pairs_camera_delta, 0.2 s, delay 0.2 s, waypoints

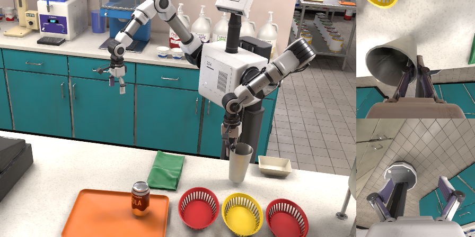R -309 -146 2051, -6 88 47, -59 -41 69, 96. L 214 138 1640, 3 90 44, -92 -15 37, 4. Camera 1904, 6 -88 -47

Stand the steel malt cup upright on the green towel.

R: position x=-2 y=+1 z=+1 rotation rx=-0.2 ry=+0.0 rz=-0.1 | L: position x=-92 y=-24 z=+22 rotation rx=+0.1 ry=-0.2 rz=+0.3 grip=-4
